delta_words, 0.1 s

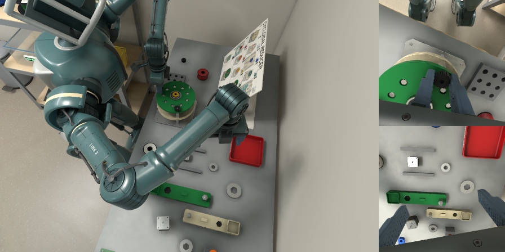R 108 620 310, -1 100 0, 100 1 6, 110. L -99 754 628, 0 100 0, 4 0 100, 24. Base. Camera 883, 3 86 51, 100 -3 0

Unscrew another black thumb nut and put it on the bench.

R right 0 L up 1 ccw 27 close 6 B500500500
